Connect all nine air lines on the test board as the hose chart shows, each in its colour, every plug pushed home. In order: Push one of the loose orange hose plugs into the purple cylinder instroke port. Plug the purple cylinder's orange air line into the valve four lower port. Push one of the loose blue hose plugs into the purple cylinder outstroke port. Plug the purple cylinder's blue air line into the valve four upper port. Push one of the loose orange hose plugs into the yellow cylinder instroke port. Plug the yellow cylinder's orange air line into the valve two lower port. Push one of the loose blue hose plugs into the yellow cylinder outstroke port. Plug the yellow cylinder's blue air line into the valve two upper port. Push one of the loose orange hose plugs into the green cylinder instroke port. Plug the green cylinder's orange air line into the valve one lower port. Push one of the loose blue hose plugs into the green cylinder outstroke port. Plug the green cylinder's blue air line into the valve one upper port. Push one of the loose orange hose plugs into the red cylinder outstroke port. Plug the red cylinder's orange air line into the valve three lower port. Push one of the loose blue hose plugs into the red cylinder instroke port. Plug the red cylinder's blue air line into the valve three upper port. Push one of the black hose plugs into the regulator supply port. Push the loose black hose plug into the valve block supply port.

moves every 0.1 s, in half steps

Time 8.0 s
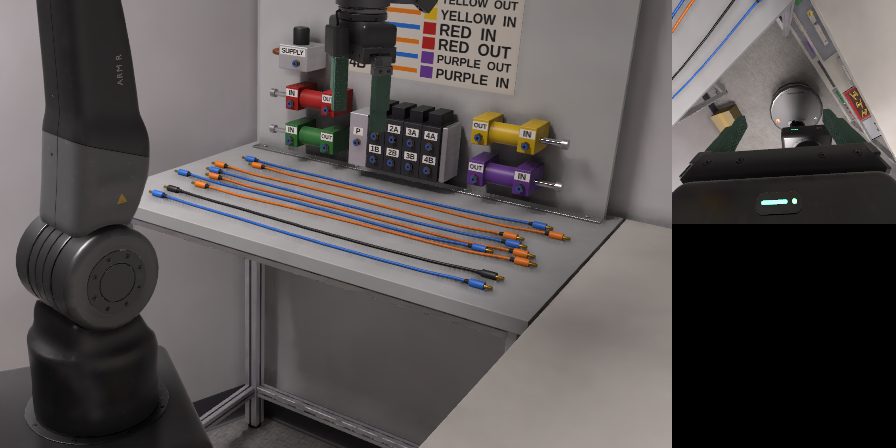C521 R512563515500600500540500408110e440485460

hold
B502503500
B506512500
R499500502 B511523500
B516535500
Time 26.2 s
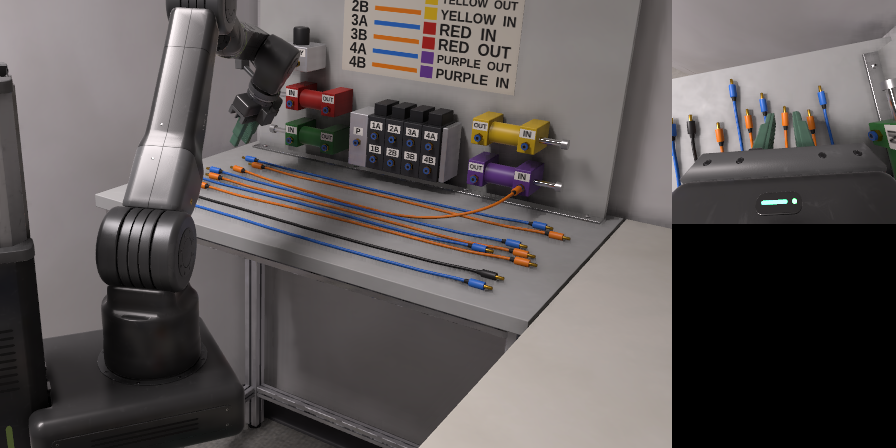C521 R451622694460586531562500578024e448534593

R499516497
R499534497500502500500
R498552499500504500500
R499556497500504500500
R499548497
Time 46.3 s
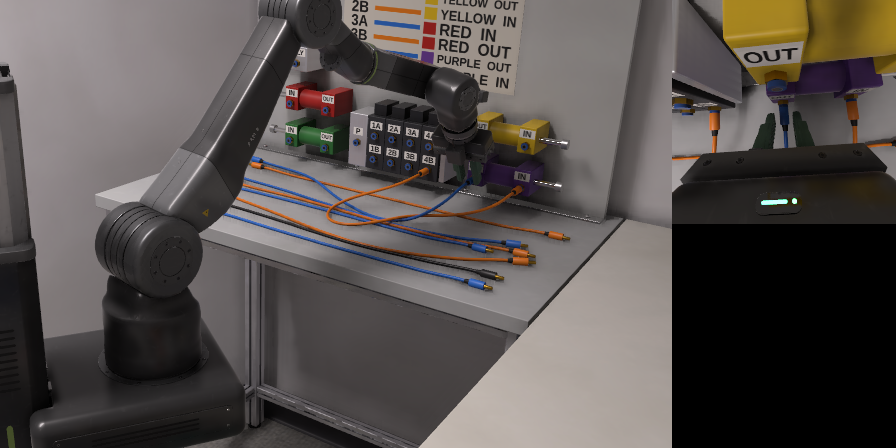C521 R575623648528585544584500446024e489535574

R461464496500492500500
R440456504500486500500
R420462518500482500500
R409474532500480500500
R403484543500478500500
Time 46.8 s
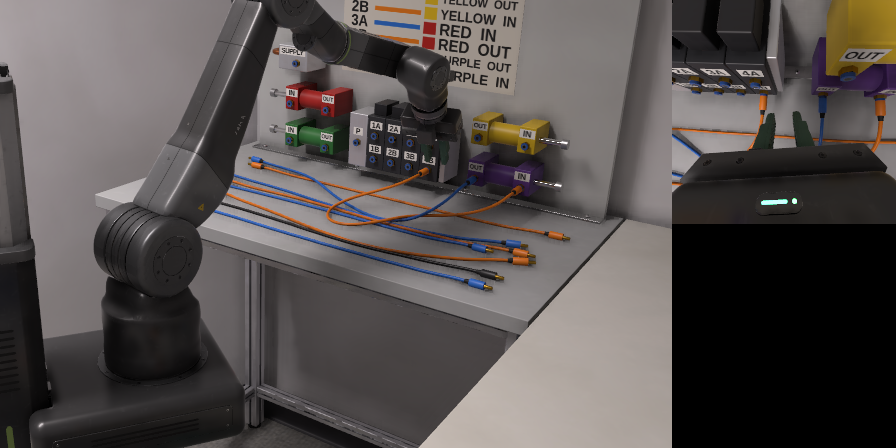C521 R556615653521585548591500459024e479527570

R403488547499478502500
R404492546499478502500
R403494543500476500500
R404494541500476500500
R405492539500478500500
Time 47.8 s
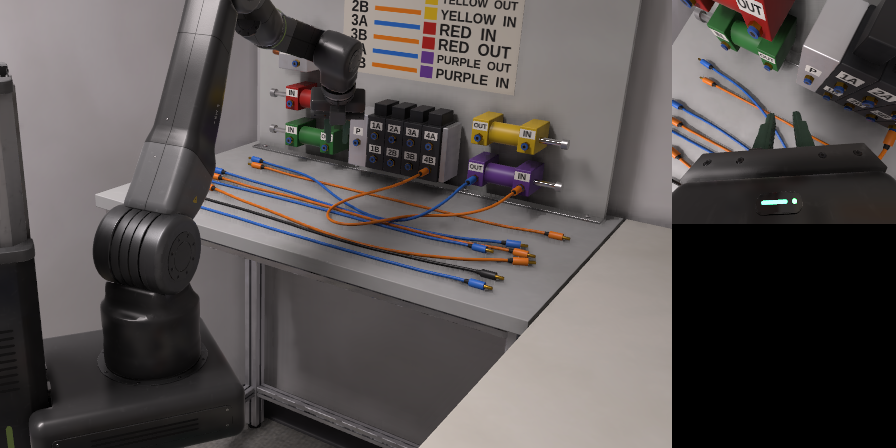C521 R504613677500586551600500501030e460523575

R410502551500478500500
R411502557499478502500
R413506561499478502500
R416506564502476501500
R418508565502476501500
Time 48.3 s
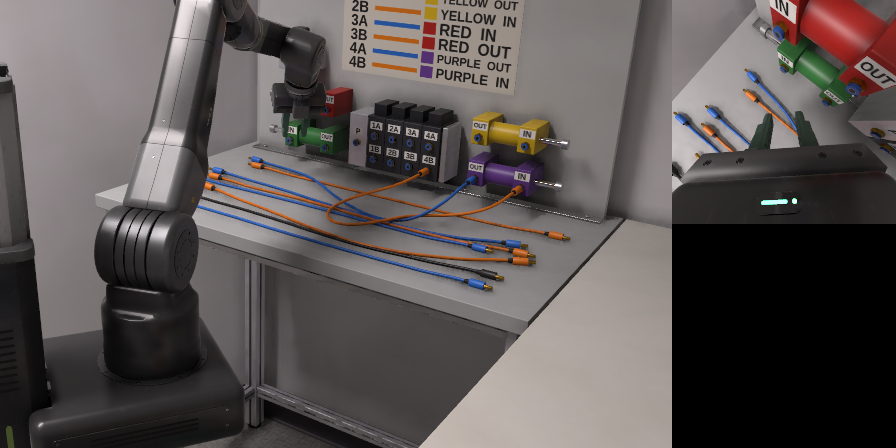C521 R480615694489586549598500522031e453528584

R419508566500478500500
R424512567500478500500
R430516563500480500500
R439520557500482500500
R457520542502488501500
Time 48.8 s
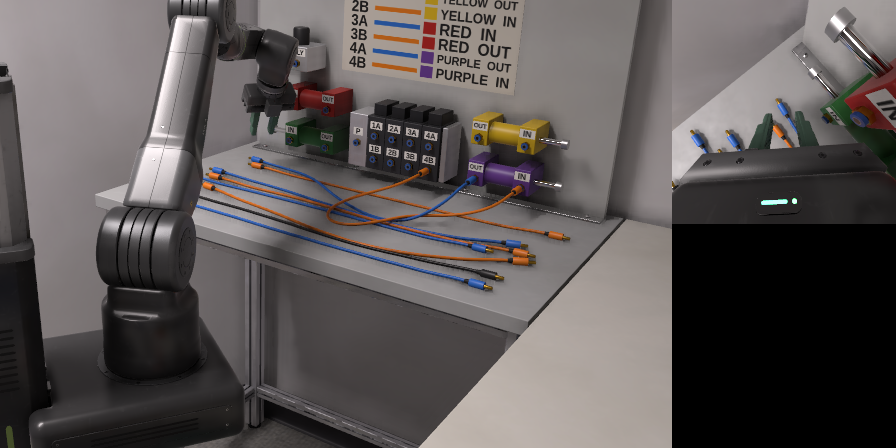C521 R462620711480587545592500540031e448539598

R476514525502494501500
R489504510
R495500501
hold
hold
R500518500
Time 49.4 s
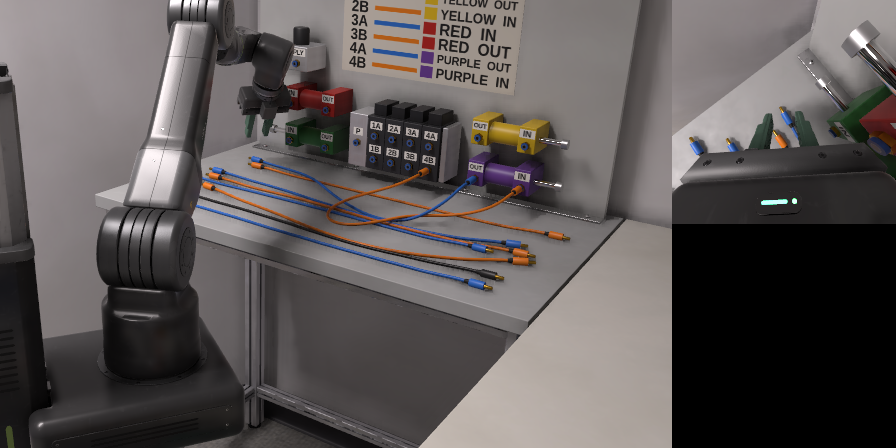C521 R459621713479586546591500541031e447542601

R500538504
R500554507500502500500
R499556506
R499546502500502500500
R501532498
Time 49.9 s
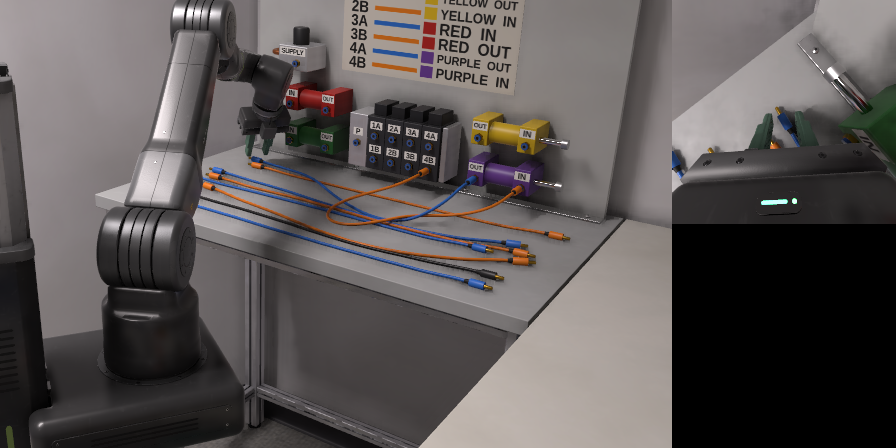C521 R459635715480587546592500540031e447547606

R499520497
R499512497
R499506497
R501504498
hold
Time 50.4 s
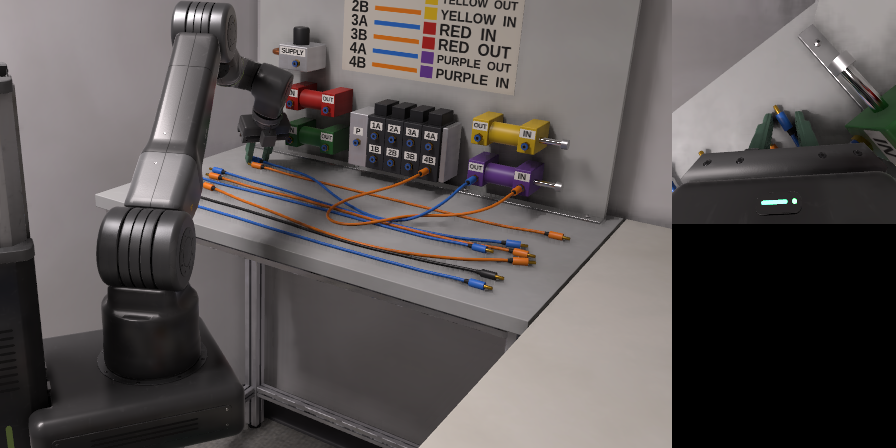C521 R459638715480586546592500540031e447548607

R499502497500500500469
hold
hold
hold
hold
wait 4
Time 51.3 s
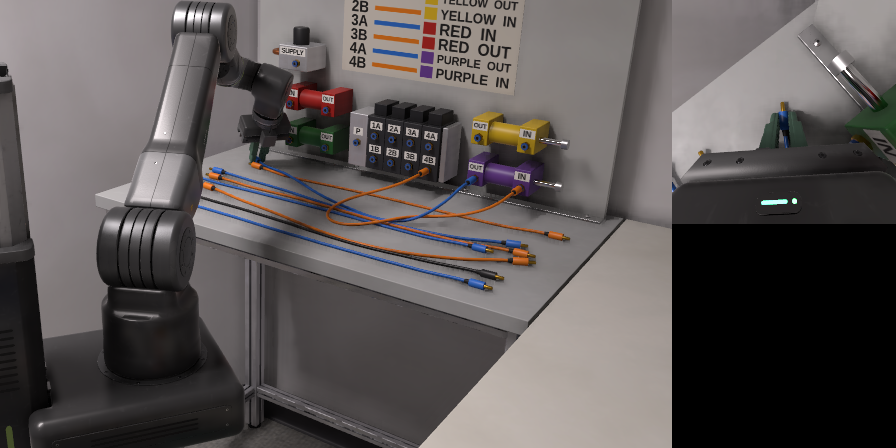C521 R460638715480586546592500540012e447548607

hold
R499500497
R500488493500502500500
R501472487500504500500
R513450470500510500500
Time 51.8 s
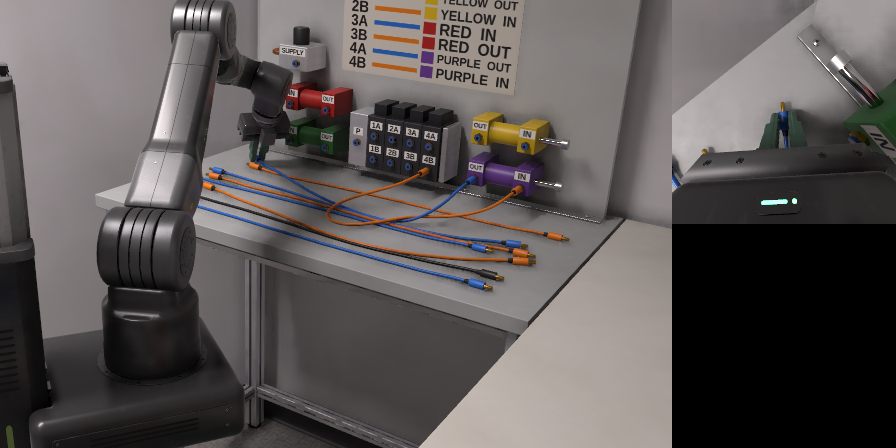C521 R460636714480586546592500538012e447546605

R526438452500516500500
R542444436500522500500
R556458428500524500500
R569470427500526500500
R578476425498526499500
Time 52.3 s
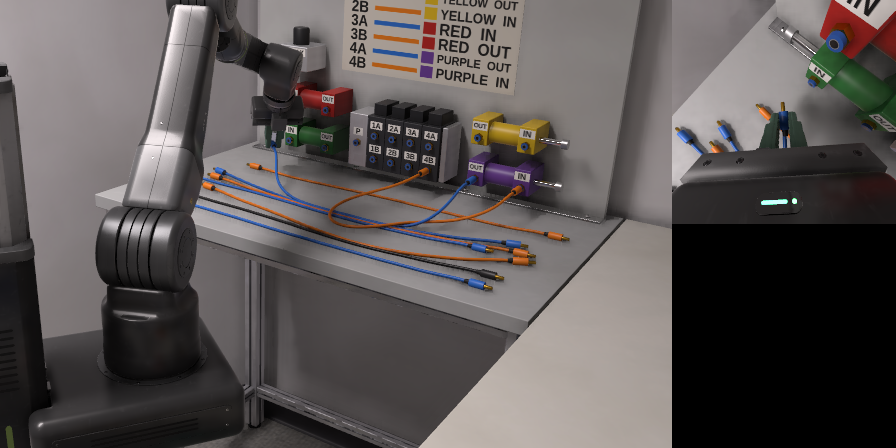C521 R472623698490586550598501519012e449532590

R582480427498526499500
R584484428500526500500
R585486429500526500500
R586488432498528499500
R583488433498528499500
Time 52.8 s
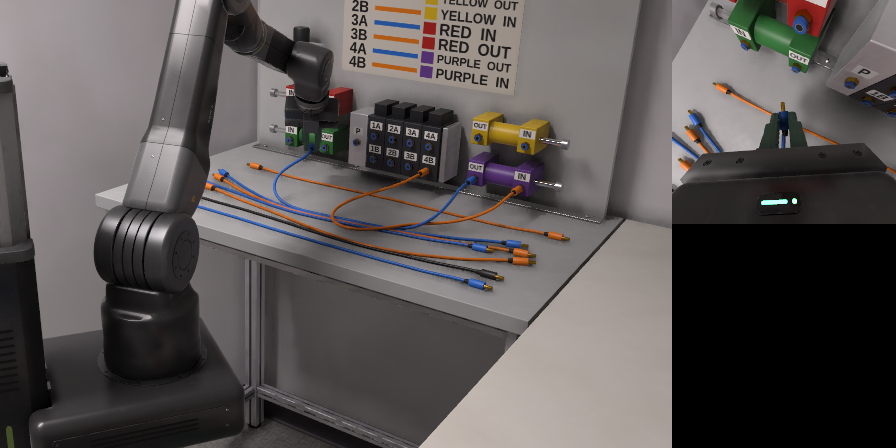C521 R495619679502586550600501494012e455524578

R582486435501526498500
R587484435501526498500
R588484438498526499500
R589486443498526499500
R591486447500526500500
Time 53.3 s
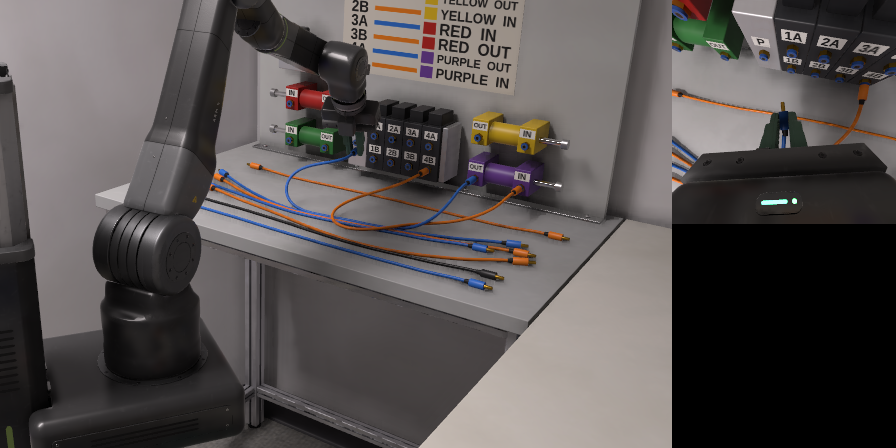C521 R519616663515586548595500470012e461521569

R595486453500528500500
R598486460498528499500
R594490478498524499500
R585494497501520498500
R560498508501512498500
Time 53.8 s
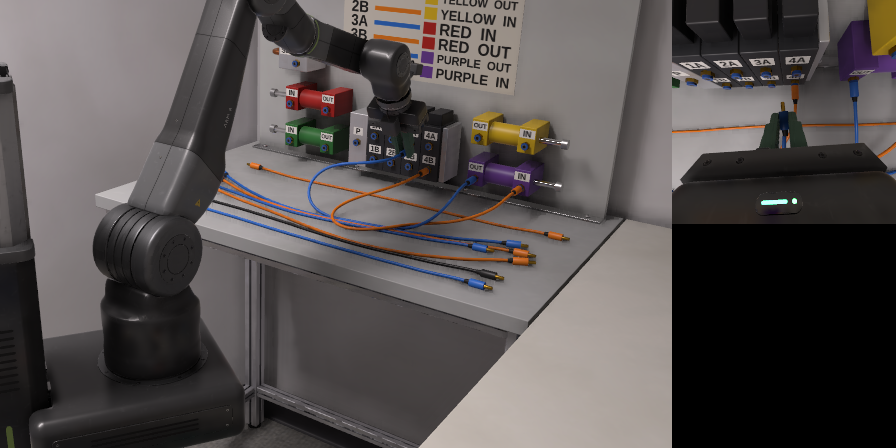C521 R545613656525587543586500449012e470524570

R537498512501506498500
R516496509
hold
hold
hold
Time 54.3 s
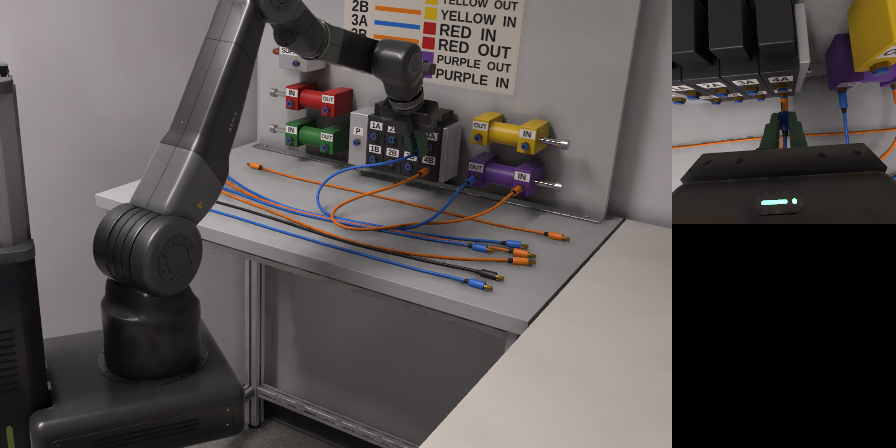C521 R550613658527586542584500446012e473526573

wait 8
R501496498
R503496502
R506494506
R506494506
R506496506
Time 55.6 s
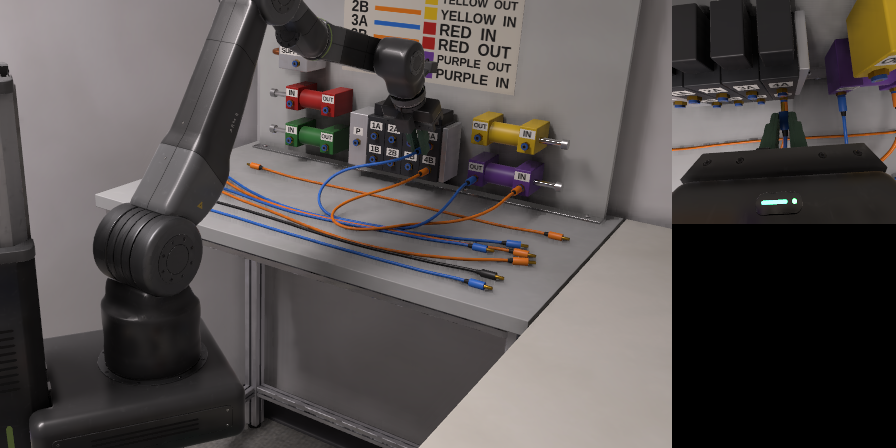C521 R551613659527586542584500446012e474527574

R506498506
R505498507
R505498507
R505498507
R505498507
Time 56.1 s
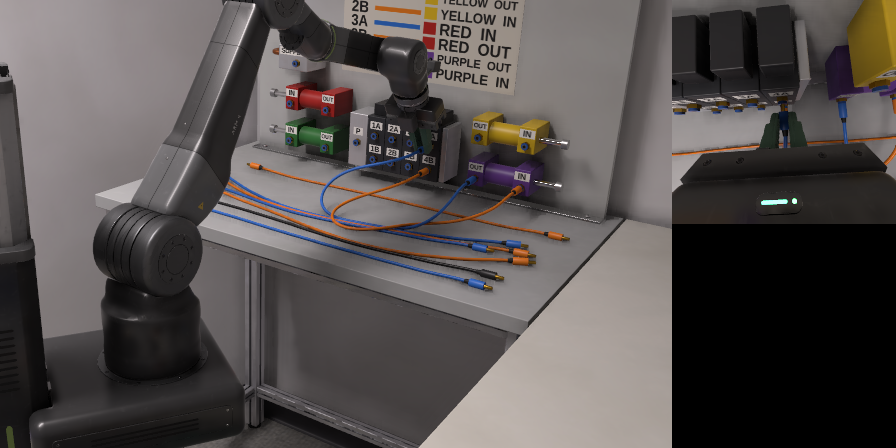C521 R552613661527587542584500446012e475529576

R505498507
R506498510
R506498510
R509498512
R509498512
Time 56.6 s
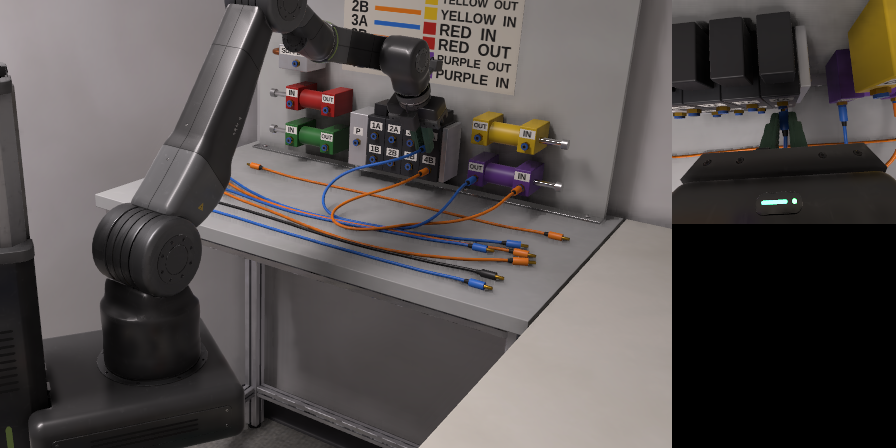C521 R553613663526587542584500446012e476530577

hold
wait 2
R502498504
R500496500503500499514
R498496499503500499507
hold
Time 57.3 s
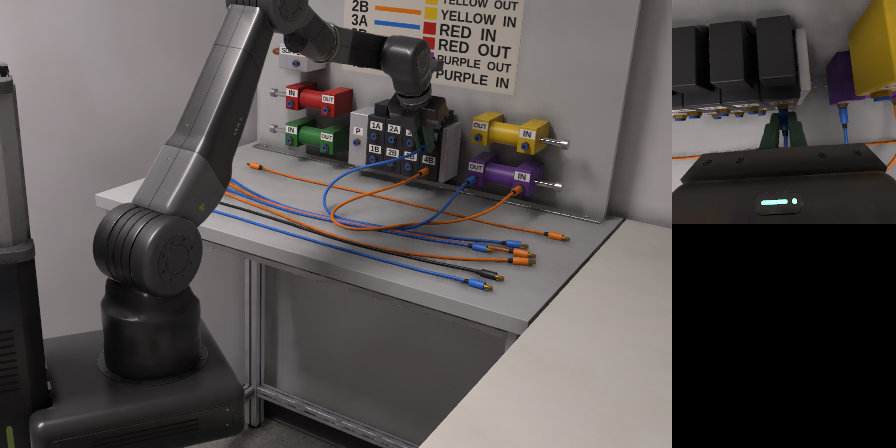C521 R554613664526587542584500446021e476530577

R499498497
hold
hold
hold
R497496494
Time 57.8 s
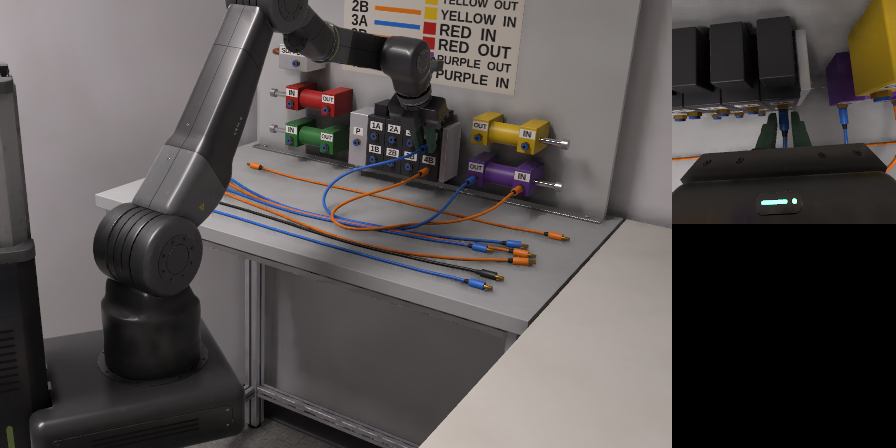C521 R554613664527586543584500446019e476530577

R494496490500500500481
hold
R496498491
R499498495
R501498498
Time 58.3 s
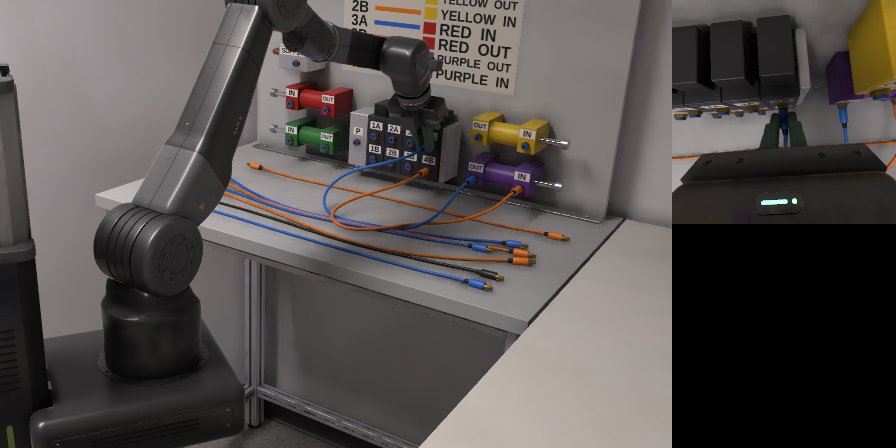C521 R554613663527586543584500446012e476530577

R503498502
R506498506
hold
hold
R504498500
R501498498502500497515
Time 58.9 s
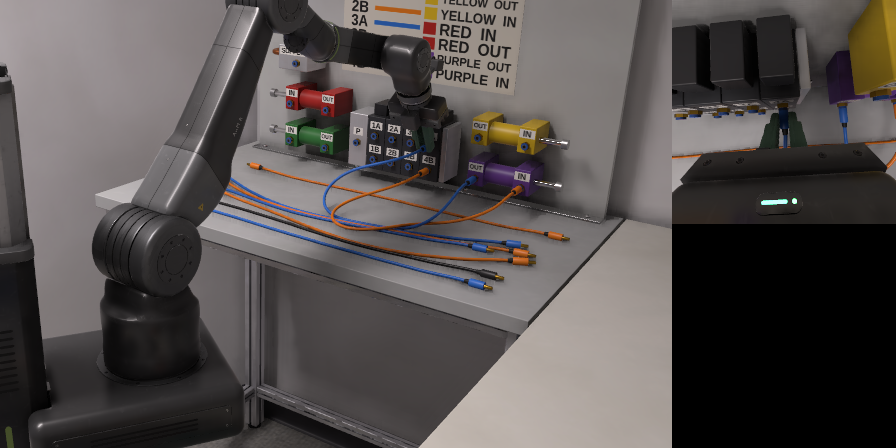C521 R554612663526587542584501446012e476530577

R502498497501500498512
hold
R501498498
R498496496
R494484490501502498500
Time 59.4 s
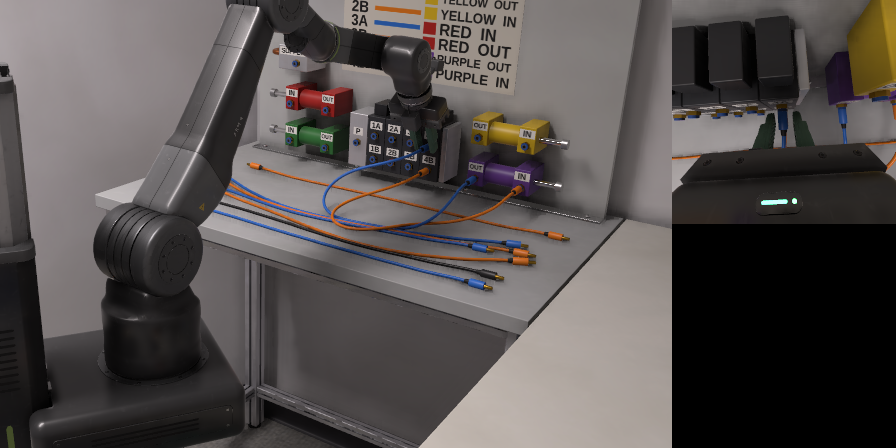C521 R554613663526587542584500446024e476530577

R494472483501506498500
R496458467500514500500
R502450453500522500500
R513450443500530500500
R520460438500536500500
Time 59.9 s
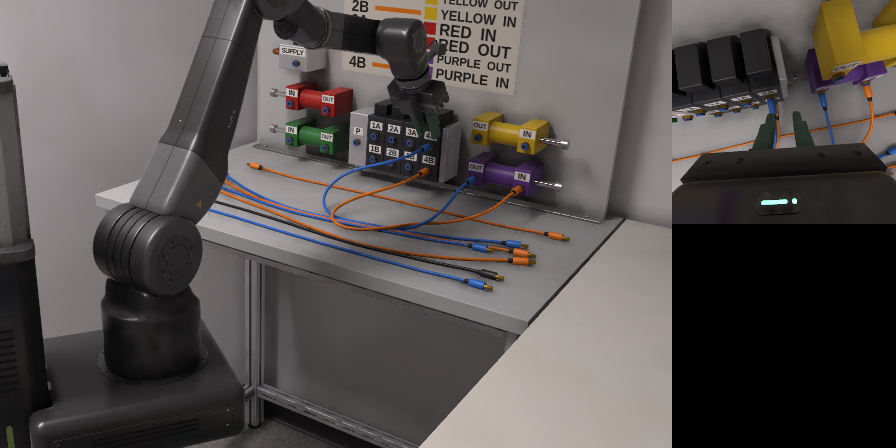C521 R554602654533586538575500434024e472524570

R529470438500538500500
R535478437500540500500
R542486436500540500500
R545494438500538500500
R547504444500538500500
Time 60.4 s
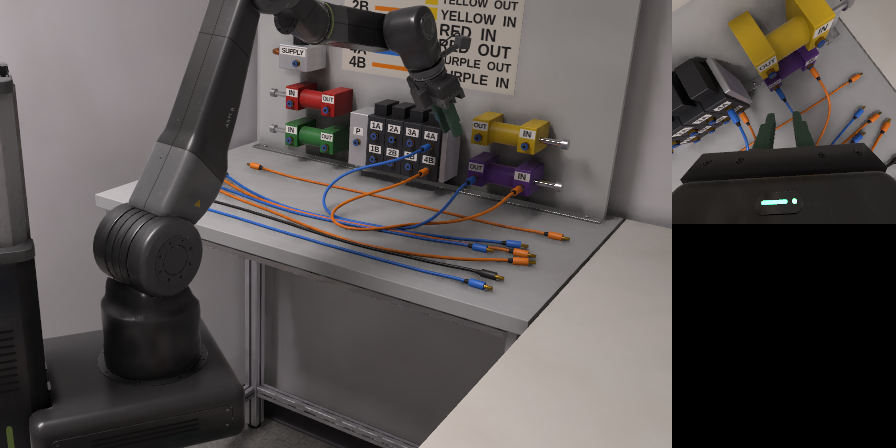C521 R565597637544587524546501411024e472522565

R550510446498538499500
R555514449498538499500
R558518453500538500500
R559522458500538500500
R559522458501538498500
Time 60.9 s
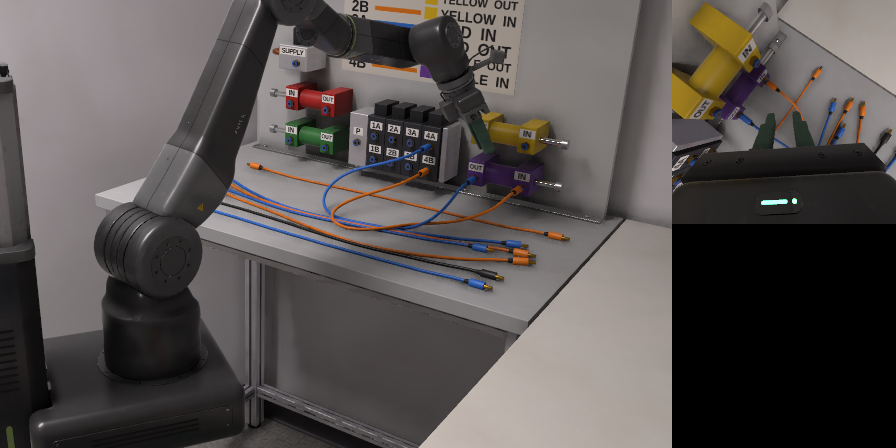C521 R580602625549587506512500401024e481527567

R557524462501538498500
R557526462498538499500
R559532463498538499500
R561534464500538500500
R561534464500538500500
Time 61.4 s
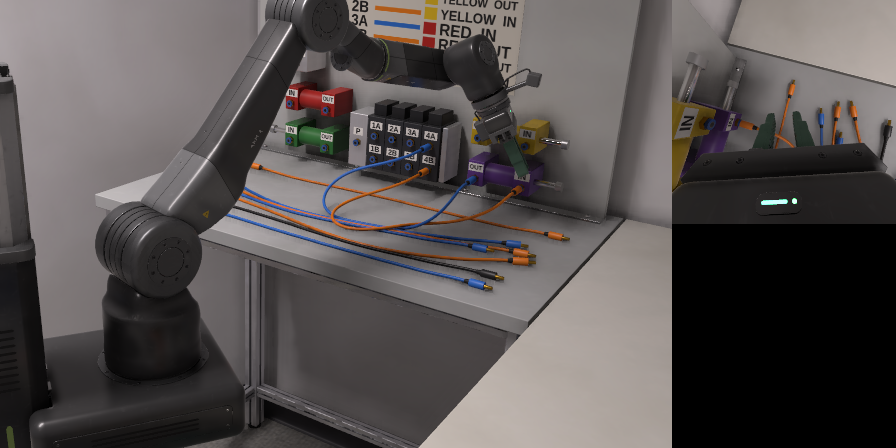C521 R597610615548587488476500403024e494537573

R559534463501538498500
R556536468499534497500
R551536472498530499500
R537532480500522500500
R521522487500512500500
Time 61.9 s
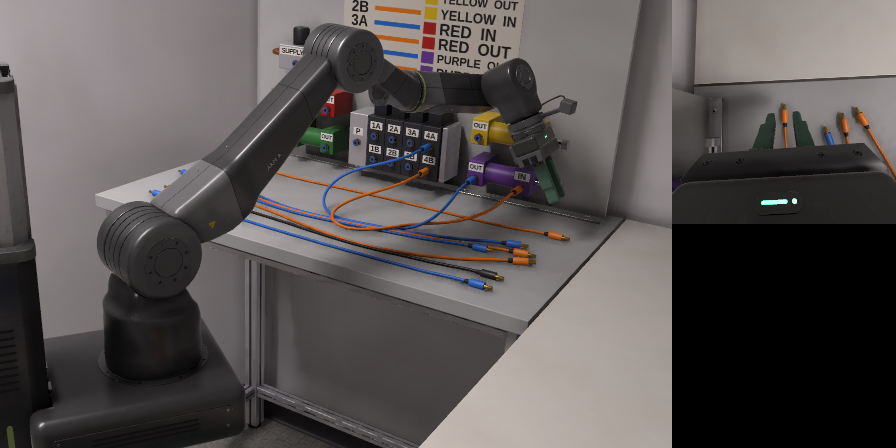C521 R611620607543587474448500414024e507553578

R507508492
R501502498
R498498499501500498500
hold
R498498499
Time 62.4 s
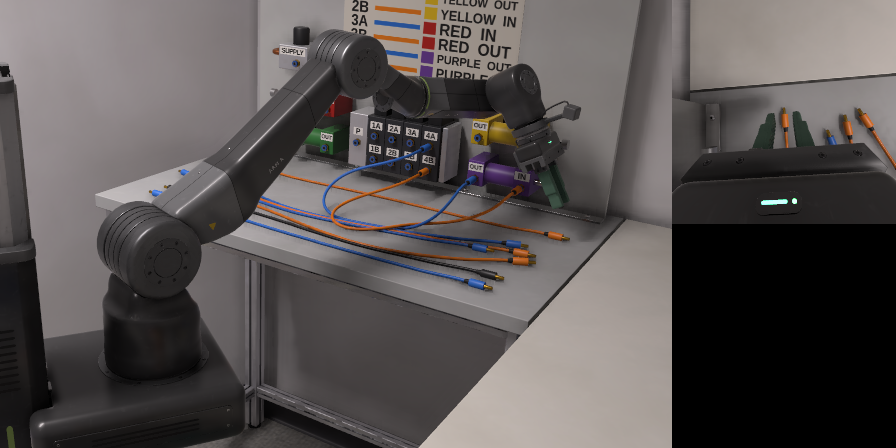C521 R612622607543586473447500416024e508555578

R498502499
R498516499
R496534500
R496550500500502500500
R496556500
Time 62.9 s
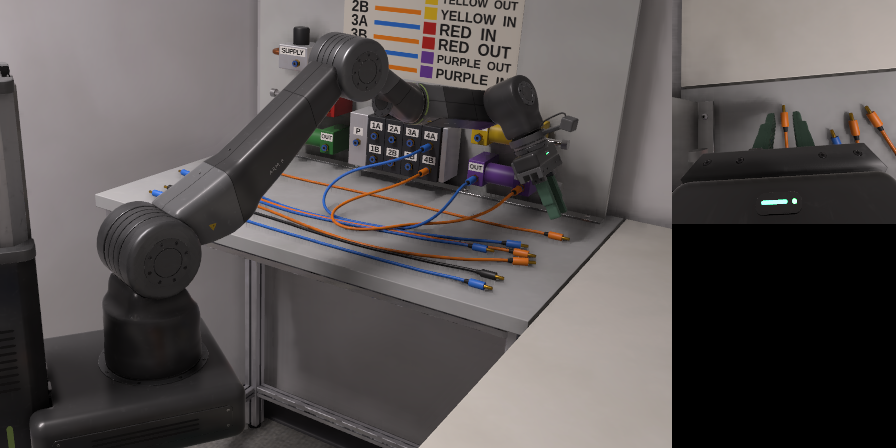C521 R612629607542586473446500416024e509556579

R496548500
R497532498
R497518498
R499512497
R498506499
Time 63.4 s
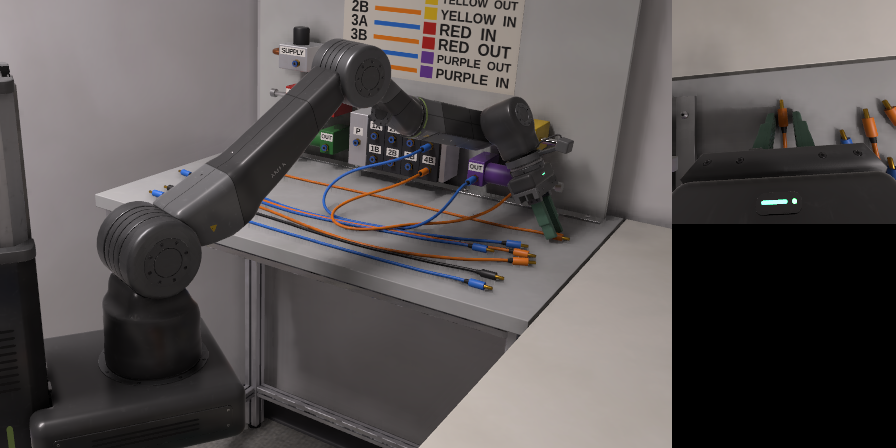C521 R611637607542586473446500416024e510559580

R498504499
hold
hold
R499500497500500500476
hold
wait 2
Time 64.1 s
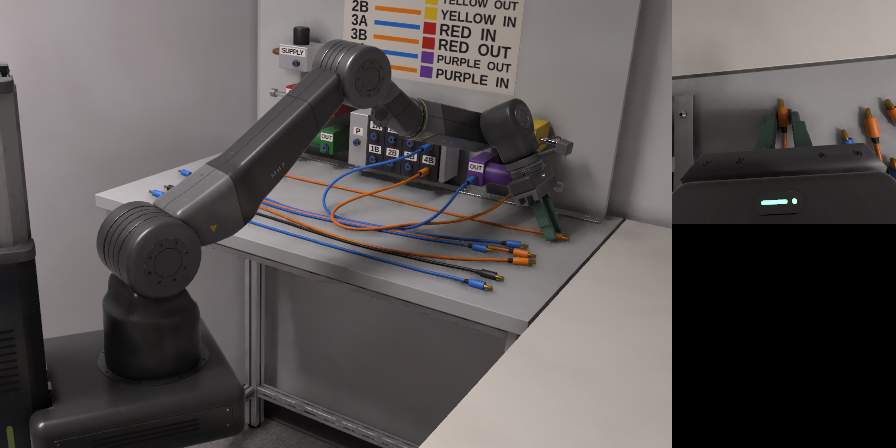C521 R611638607542586473446500416013e510559580

hold
hold
R499498497
R497488498500496500500
R495476497500492500500
R492460498500484500500
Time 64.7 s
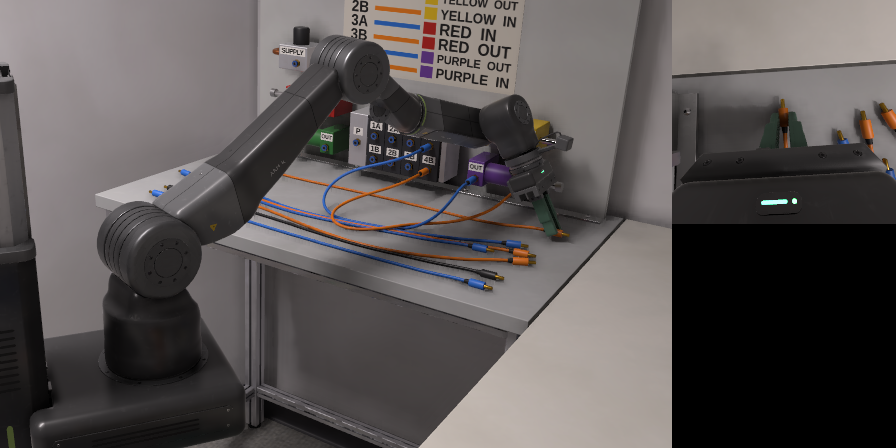C521 R611635607544586474450500414012e509557579

R489452498500474500500
R485454498502468501500
R482460499502464501500
R481464501500462500500
R480464502500462500500
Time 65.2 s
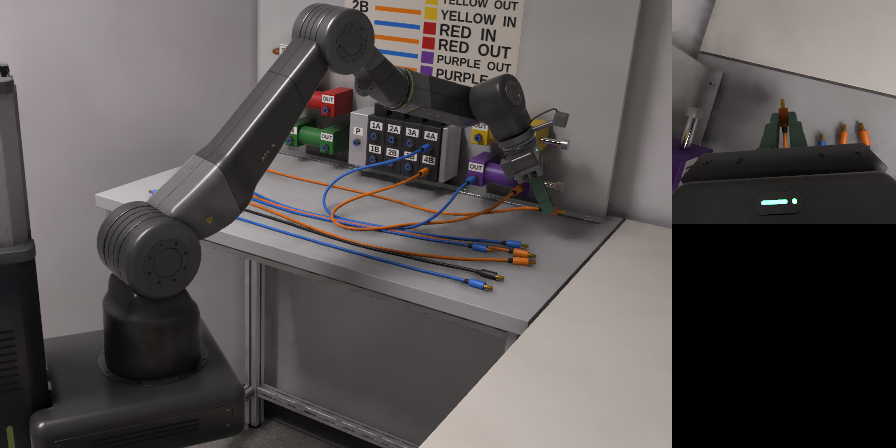C521 R607624607549586490480500402012e502544572

R479466504500462500500
R478468506500462500500
R476468509500464500500
R476470509502464501500
R473472510502462501500
